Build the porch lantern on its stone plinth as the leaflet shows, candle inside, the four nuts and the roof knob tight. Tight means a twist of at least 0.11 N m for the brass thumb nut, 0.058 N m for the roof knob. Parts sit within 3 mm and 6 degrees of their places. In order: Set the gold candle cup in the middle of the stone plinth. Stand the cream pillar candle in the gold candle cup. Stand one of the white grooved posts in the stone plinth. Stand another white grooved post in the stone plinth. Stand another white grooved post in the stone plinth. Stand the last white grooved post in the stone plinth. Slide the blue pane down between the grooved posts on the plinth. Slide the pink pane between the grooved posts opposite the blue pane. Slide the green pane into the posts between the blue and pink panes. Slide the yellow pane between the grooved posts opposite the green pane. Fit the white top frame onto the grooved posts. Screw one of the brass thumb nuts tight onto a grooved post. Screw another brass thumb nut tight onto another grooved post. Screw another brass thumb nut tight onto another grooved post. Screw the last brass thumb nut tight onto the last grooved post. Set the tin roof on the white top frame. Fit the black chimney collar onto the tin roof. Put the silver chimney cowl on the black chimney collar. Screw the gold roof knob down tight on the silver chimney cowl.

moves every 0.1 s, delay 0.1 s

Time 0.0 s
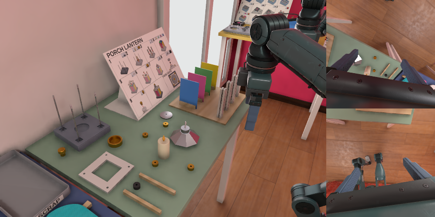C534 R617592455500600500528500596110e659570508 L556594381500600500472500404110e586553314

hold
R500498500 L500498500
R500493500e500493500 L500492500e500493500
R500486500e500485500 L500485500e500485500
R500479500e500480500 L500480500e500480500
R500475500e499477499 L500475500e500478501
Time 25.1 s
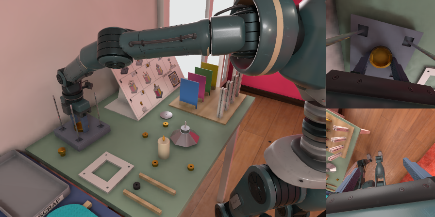C534 R646560476500600500599500515110e711538459 L422648437500600500579500439052e471554396

L502501499
hold
L503501499
L503501499
L504501498
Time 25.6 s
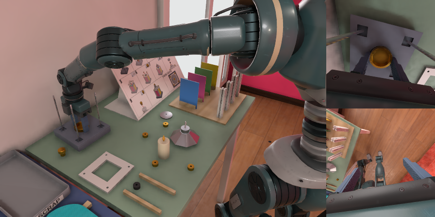C534 R645560476500600500599500515110e711538459 L422648437499600500579501439052e471554395

hold
L505502497
hold
hold
hold
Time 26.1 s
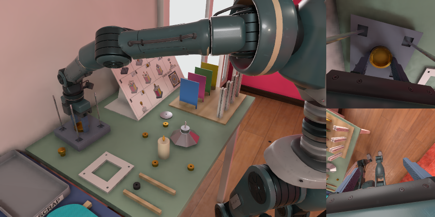C534 R645560476500600500599500515110e711538459 L422648437499600501579502439052e471553394

L506501497
hold
L506501497
L507501496
hold
hold
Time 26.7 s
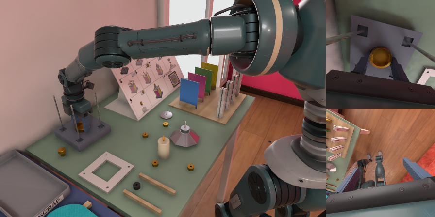C534 R645560476500600500599500515110e711538459 L423648437499600501579502439052e471552393

L504500496
hold
hold
L507501495
L510501493
L512501491
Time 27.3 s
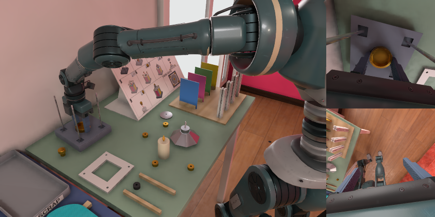C534 R645560476500600500599500515110e711538459 L424648436498600502579503439052e470552392

L514501490
L515501489
L515501489
L513501490
L512501491
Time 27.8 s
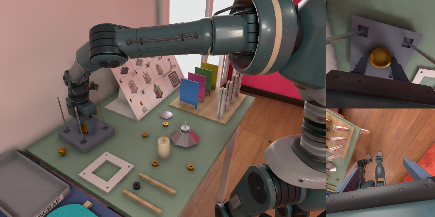C534 R645560476500600500599500515110e711538459 L428648434498600502579503439052e470549387

L511501491
L510501491
L510500491
L509500492
L508501493
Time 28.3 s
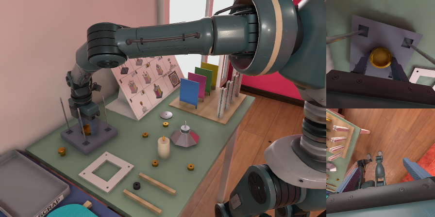C534 R645560476500600500599500515110e711538459 L431648432498600502579503439052e470548384

L507501493
hold
L505501494
hold
hold
L503502496
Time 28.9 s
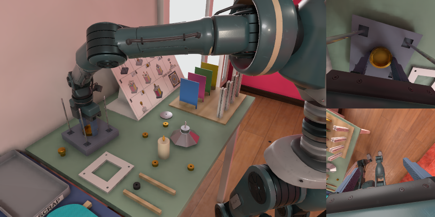C534 R645560476500600500599500515110e711538459 L432648432499600502579502439052e470548383

L502502497
L501502497
L500501498
hold
hold
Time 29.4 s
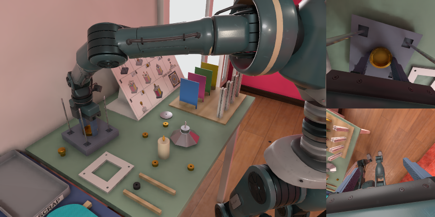C534 R645560476500600500599500515110e711538459 L432648432500600501579500439052e470548384

L500501498499500500514
hold
hold
hold
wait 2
L500499500
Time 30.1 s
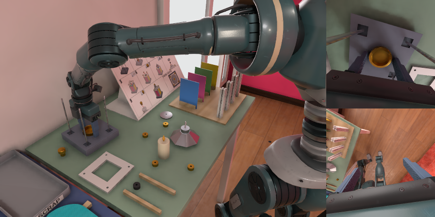C534 R646560476500600500599500515110e711538459 L432648431500600500579500439066e470548384

L500496500
L499491501
L499486502
L500484502
L501483501500500500505
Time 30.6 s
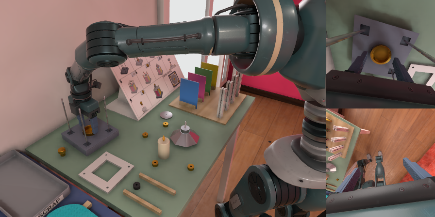C534 R646560476500600500599500515110e711538459 L432643432500600500579500439066e470547382

L500479499
L501474500
L501471500
L500471501
L500477500e501500488
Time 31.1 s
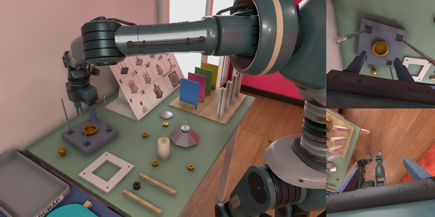C534 R646560476500600500599500515110e711538459 L432630432500600500579500439071e470544376

L501484499
L500491499
L500497500
hold
hold
hold
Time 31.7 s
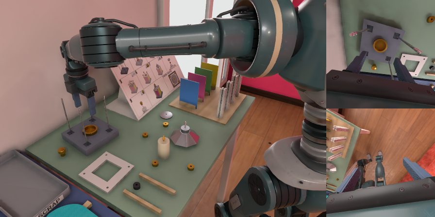C534 R645560476500600500599500515110e711539460 L432624431500600500579500439071e470544372

L506498497
L512495493
L518493489
Re500500501 L523493486e506499475
L525494485
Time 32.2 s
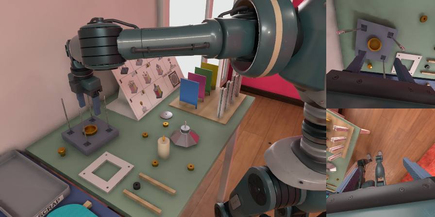C534 R646560476500600500599500515110e711539460 L439621428500600500579500439071e471542367

L526495486
L528496484
L531497483500500499504
L535499483
L539501484e511498477
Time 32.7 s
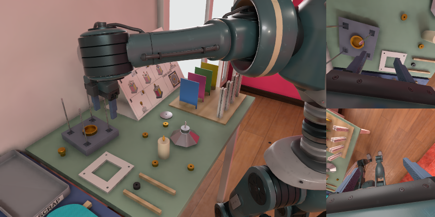C534 R646560476500600500599500515110e711539460 L455619419500600500579500439074e476541352

L543502485500500500500e511499480
L548503487500500500503e510497483
L549504489e508496487
L546504491e506497491
L541505492
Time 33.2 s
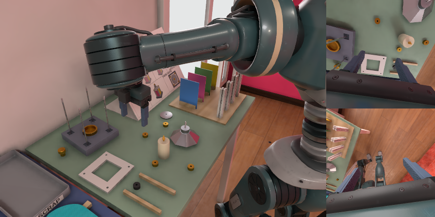C534 R646561476500600500599500515110e711539460 L480620412499600500579501439078e482539342

L535505493
L527506495
L520508496500500499505
L517510496
L515510496
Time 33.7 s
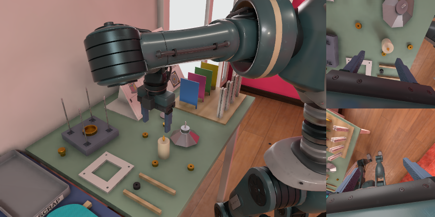C534 R646560476500600500599500515110e710539460 L496624408500600500579500439082e482537341

L512511497500500500497
L509511498
L506509499
L503507499e498504503
hold
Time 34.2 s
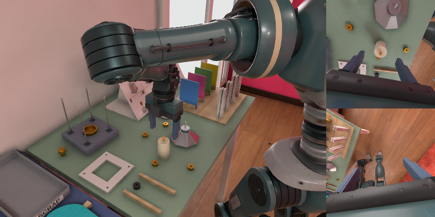C534 R645560476500600500599500515110e710540460 L501630407500600500579500439080e480538345

hold
hold
hold
L499503500
L499507500
L499510499
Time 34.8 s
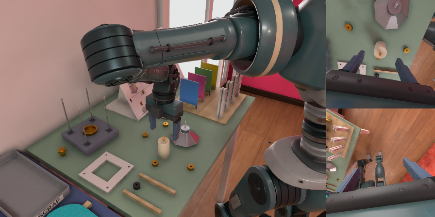C534 R646560476500600500599500515110e711539460 L501631407500600500579500439080e480539345

L499512499
L500512499
L499511500
L500510501
L500510501500500500503
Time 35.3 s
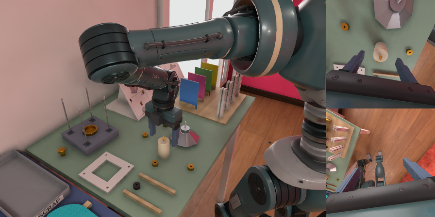C534 R646560476500600500599500515110e711539460 L501637407500600500579500439080e478539349

L500509500
L500508500500500500493
L500507500
L500507500500500500489
L500507500
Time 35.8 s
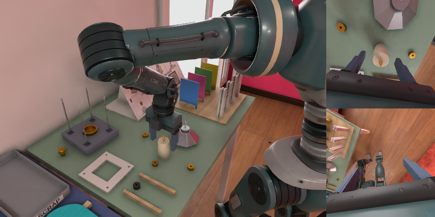C534 R646560476500600500599500515110e711539460 L501642407500600500579500439074e476541353

L500506500500500500493
L500505500e497498507
L500504500500500500497
hold
L500501500
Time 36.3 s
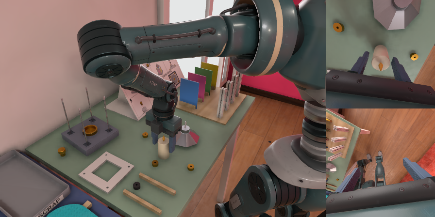C534 R645560476500600500599500515110e711539460 L501645407500600500579500439058e474541357

hold
hold
L500500500500500500474
hold
hold
hold
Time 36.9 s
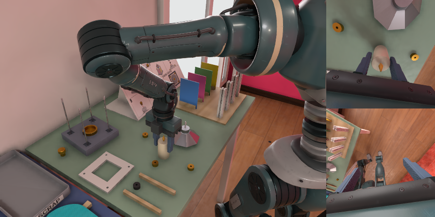C534 R646560476500600500599500515110e711539459 L501645407500600500579500439041e474541357

hold
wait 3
L500494500
L501488500
L500483499
L497479500
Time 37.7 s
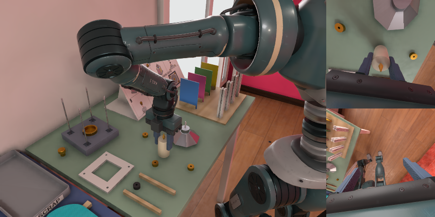C534 R645560476500600500599500515110e711539459 L501643407500600500579500439039e475540355

L496479500
L495481501
L491482500
L487483499
L480484499e510497484
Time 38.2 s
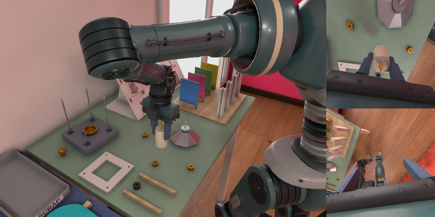C534 R646560476500600500599500515110e711539459 L498631407500600500579500439039e479536346

L472485499e510498485
L466485499e508497489
L465487500e505498493
L464490502e501500499
L466494505e498502503
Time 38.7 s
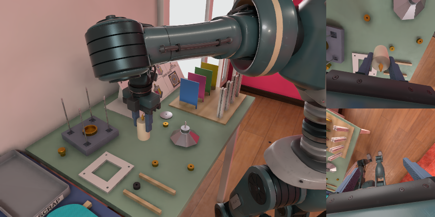C534 R645560476500600500599500515110e711539460 L482623406500600500579500439039e484535339

L468497508e494504508
L470499509500501500500
L469500510
L469501511500502501500
L470501513
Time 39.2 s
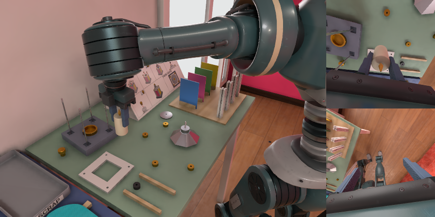C534 R645560476500600500599500515110e711539460 L464622411501600500579499438039e481536344

L472501515
L474500515
L476499515
L477500515e493508517
L478500516
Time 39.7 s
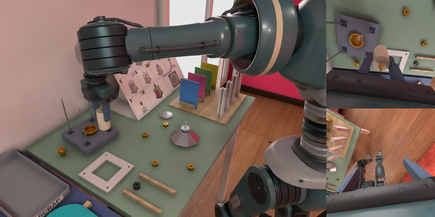C534 R645560476500600500599500515110e711539460 L449622418500600500578500437039e475539354

L480501516
L481500516
L483502513
L486503511
L489505509
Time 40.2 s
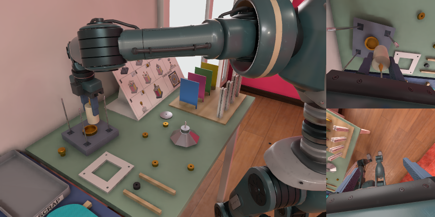C534 R645560476500600500599500515110e711539460 L438622427500600500578500437039e472542365

L491506507
L492508506
L493510506
L495511504
L497510502
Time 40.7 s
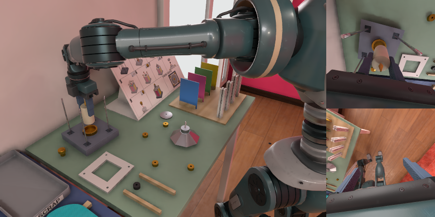C534 R645560476500600500599500515110e711539460 L433626431500600500578500437039e470544372

L499509501
L500507500
L500507501
L500506501
L500506500
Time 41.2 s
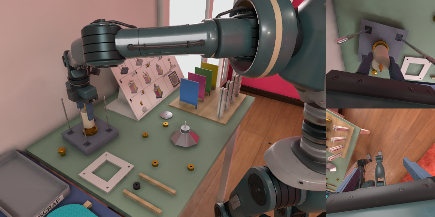C534 R646560476500600500599500515110e711539460 L432631432500600500578500437039e470545375

L500505499
L500503500
L500502500
hold
hold
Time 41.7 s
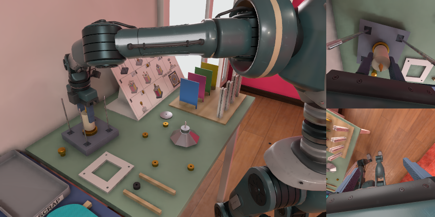C534 R646560476500600500599500515110e711539460 L432634432500600500578500437039e470545376

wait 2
L500501500
hold
L500502500
L500502501
L500502501
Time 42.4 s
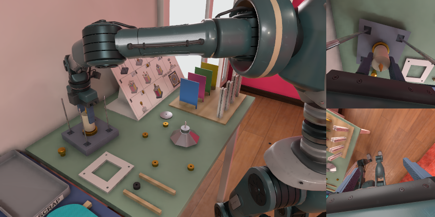C534 R645560476500600500599500515110e711539460 L432635432500600500578500437039e470546377

L500502500
L500502500
L500502500
hold
L500502500
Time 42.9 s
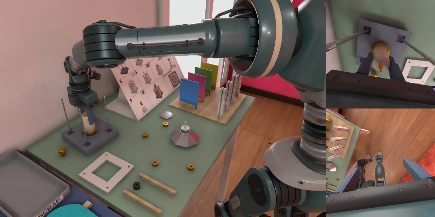C534 R645560476500600500599500515110e711539460 L432636432500600500578500437039e470546377

L500502500
L500502500
L500502499
L500502499
L500502500
